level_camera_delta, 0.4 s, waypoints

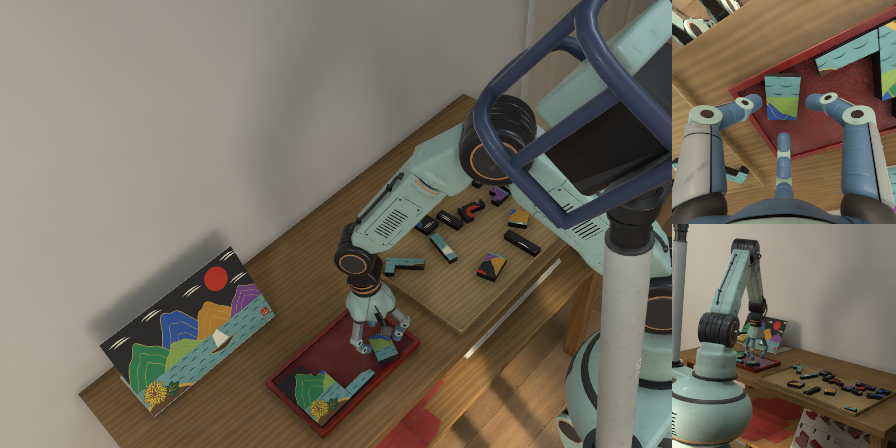R -68 1159 771, 6 100 -7, -98 7 18, 57, tips 0 -37 147, 32 18 147, -32 18 147. Base. Camera 1221, -10 73 68, 99 13 0

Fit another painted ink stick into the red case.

R502508500499502499505t500498500i502501500m498501500 B500500500
